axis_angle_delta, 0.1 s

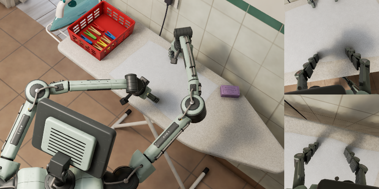R 660 -520 895, 12 -13 -98, -71 -70 0, 88. L 507 -349 895, 36 -35 -86, -71 -70 -1, 90. Camera -446 -124 2397, 53 -11 -84, -10 -99 7

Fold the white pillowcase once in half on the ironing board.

right position: 0.0 -0.1 -0.6; rotation: 0.81 0.59 -0.02 0.3; gripper: 8.0
left position: -0.1 -0.1 -0.6; rotation: 0.29 0.96 -0.02 0.8; gripper: 8.0
